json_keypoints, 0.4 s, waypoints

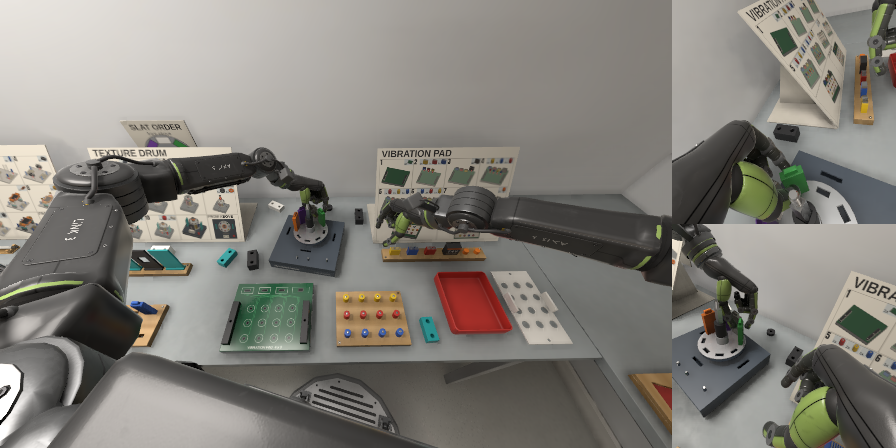R 480 -7 164, -17 38 -91, 91 42 0, 28, tips 15 17 124, 15 77 125, 6 43 74, -10 40 66, -21 39 59. L 561 191 113, -21 -32 -93, -79 61 -3, 7, tips 15 -32 124, 16 -63 125, 7 -43 72, -10 -41 63, -22 -40 57. Base. Camera 100 20 610, 64 16 -75, 25 -97 0
{"right": {"points": [500.6, -52.6, 273.1, 457.8, -16.8, 164.2, 501.3, 3.3, 164.3], "thumb": [15.3, 17.0, 124.1], "index": [14.8, 76.6, 125.5], "middle": [6.0, 43.3, 74.0], "ring": [-10.0, 40.0, 65.9], "little": [-20.9, 38.7, 59.4]}, "left": {"points": [586.1, 228.5, 224.3, 550.8, 198.8, 112.7, 571.8, 182.5, 113.6], "thumb": [15.4, -31.6, 124.1], "index": [15.7, -62.8, 125.3], "middle": [6.6, -43.5, 71.8], "ring": [-10.1, -41.2, 62.9], "little": [-21.9, -40.0, 57.4]}, "base": [0.0, 0.0, 0.000]}

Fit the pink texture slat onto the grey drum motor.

{"right": {"points": [500.6, -52.6, 273.0, 458.0, -16.8, 164.0, 501.5, 3.3, 164.2], "thumb": [15.2, 17.1, 124.1], "index": [15.0, 76.3, 124.7], "middle": [5.9, 43.4, 73.8], "ring": [-10.1, 40.0, 66.1], "little": [-20.7, 38.8, 59.4]}, "left": {"points": [590.8, 230.6, 241.0, 554.1, 201.6, 129.7, 575.3, 185.1, 130.3], "thumb": [15.5, -31.3, 124.1], "index": [15.6, -62.0, 125.2], "middle": [6.6, -43.7, 72.9], "ring": [-10.1, -41.2, 64.9], "little": [-21.6, -39.7, 58.1]}}
